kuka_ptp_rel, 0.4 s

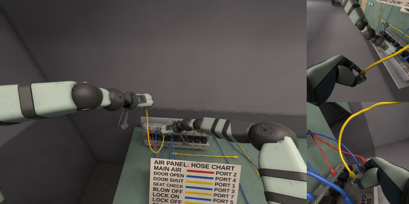R joints 109 20 41 84 -2 -20 -103, 573 -12 1031, 31 14 -94, -3 99 14, 3, tips 14 28 104, 14 50 105, 6 38 53, -9 36 46. L joints 155 36 50 119 30 2 -80, 520 87 1301, 64 14 -76, -37 92 -14, 3, tips 13 -29 105, 13 -50 105, 5 -38 53, -8 -36 47. Torso joints 847. Base. Camera 143 10 1598, 81 9 -58, 11 -99 0

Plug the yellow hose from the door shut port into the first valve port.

R: PTP_REL {A1 -0.20, A2 -0.21, A3 0.02, A4 -0.69, A5 -0.06, A6 -0.42, A7 0.06}
R: GRIP(0.0)
L: PTP_REL {A1 -0.05, A2 -0.02, A3 -0.02, A4 -0.06, A5 -0.03, A6 -0.01, A7 -0.04}
L: GRIP(0.0)
